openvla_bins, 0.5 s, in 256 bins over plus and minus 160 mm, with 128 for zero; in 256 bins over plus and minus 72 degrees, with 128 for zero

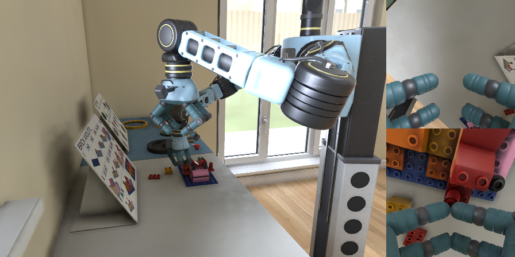R -54 153 1145, 2 96 27, 46 23 -86, 0, tips 19 -8 110, 19 8 108, -19 6 108, -19 -6 108. L -30 17 664, 1 96 26, -91 -10 40, 22, tips 19 19 109, 19 -19 109, -19 -19 109, -19 19 109. Base. Camera 511, -1 -96 -27

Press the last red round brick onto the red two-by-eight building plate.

128 127 129 128 128 128 0 128 129 127 128 129 129 128 128 128 128 128 128 128 128 128 128 128 128 51 128 128 128 128 128 128 128 128 128 128 128 128 128 128 128
